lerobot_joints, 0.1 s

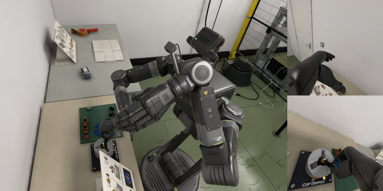R joints 71 21 -82 101 34 -108 111, 494 -82 923, 6 1 -100, 77 -63 4, 4, tips 16 33 124, 16 59 125, 7 45 63, -10 43 56, -22 42 51. L joints 103 37 -40 104 50 -107 97, 498 189 1419, 60 -48 -64, -73 -66 -20, 96, tips 15 12 123, 21 -106 124, 4 -106 125, -13 -107 122, -28 -104 102. Torso joints 324. Base. Camera 653 534 1818, -38 -63 -67, -89 46 7
{"right_j1.pos": 71.2, "right_j2.pos": 21.0, "right_j3.pos": -82.2, "right_j4.pos": 101.3, "right_j5.pos": 34.3, "right_j6.pos": -108.3, "right_j7.pos": 110.7, "right_grip.pos": 4, "right_thumb_x.pos": 15.7, "right_thumb_y.pos": 32.9, "right_thumb_z.pos": 123.7, "right_index_x.pos": 15.7, "right_index_y.pos": 59.2, "right_index_z.pos": 124.7, "right_middle_x.pos": 6.7, "right_middle_y.pos": 45.0, "right_middle_z.pos": 62.7, "right_ring_x.pos": -10.1, "right_ring_y.pos": 43.2, "right_ring_z.pos": 55.8, "right_little_x.pos": -22.0, "right_little_y.pos": 42.2, "right_little_z.pos": 50.7, "left_j1.pos": 103.1, "left_j2.pos": 36.5, "left_j3.pos": -39.8, "left_j4.pos": 104.5, "left_j5.pos": 50.0, "left_j6.pos": -107.4, "left_j7.pos": 96.6, "left_grip.pos": 100, "left_thumb_x.pos": 15.0, "left_thumb_y.pos": 12.0, "left_thumb_z.pos": 123.1, "left_index_x.pos": 21.1, "left_index_y.pos": -105.6, "left_index_z.pos": 124.2, "left_middle_x.pos": 4.0, "left_middle_y.pos": -106.2, "left_middle_z.pos": 125.3, "left_ring_x.pos": -12.6, "left_ring_y.pos": -106.9, "left_ring_z.pos": 121.5, "left_little_x.pos": -28.2, "left_little_y.pos": -104.4, "left_little_z.pos": 102.2, "t1.pos": 323.7, "forward.pos": 0.0, "left.pos": 0.0, "turn_left.pos": 0.0}

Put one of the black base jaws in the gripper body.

{"right_j1.pos": 71.1, "right_j2.pos": 20.9, "right_j3.pos": -82.3, "right_j4.pos": 101.0, "right_j5.pos": 34.2, "right_j6.pos": -108.1, "right_j7.pos": 110.7, "right_grip.pos": 0, "right_thumb_x.pos": 16.2, "right_thumb_y.pos": 41.8, "right_thumb_z.pos": 121.2, "right_index_x.pos": 17.1, "right_index_y.pos": 50.1, "right_index_z.pos": 121.8, "right_middle_x.pos": 6.6, "right_middle_y.pos": 45.1, "right_middle_z.pos": 62.8, "right_ring_x.pos": -10.2, "right_ring_y.pos": 43.5, "right_ring_z.pos": 55.7, "right_little_x.pos": -21.6, "right_little_y.pos": 42.2, "right_little_z.pos": 50.6, "left_j1.pos": 103.1, "left_j2.pos": 36.5, "left_j3.pos": -39.7, "left_j4.pos": 104.5, "left_j5.pos": 50.0, "left_j6.pos": -107.4, "left_j7.pos": 96.6, "left_grip.pos": 100, "left_thumb_x.pos": 15.0, "left_thumb_y.pos": 11.9, "left_thumb_z.pos": 123.1, "left_index_x.pos": 21.1, "left_index_y.pos": -105.6, "left_index_z.pos": 124.2, "left_middle_x.pos": 4.0, "left_middle_y.pos": -106.2, "left_middle_z.pos": 125.3, "left_ring_x.pos": -12.6, "left_ring_y.pos": -106.9, "left_ring_z.pos": 121.5, "left_little_x.pos": -28.2, "left_little_y.pos": -104.3, "left_little_z.pos": 102.2, "t1.pos": 323.7, "forward.pos": -0.2, "left.pos": -0.1, "turn_left.pos": 0.0}
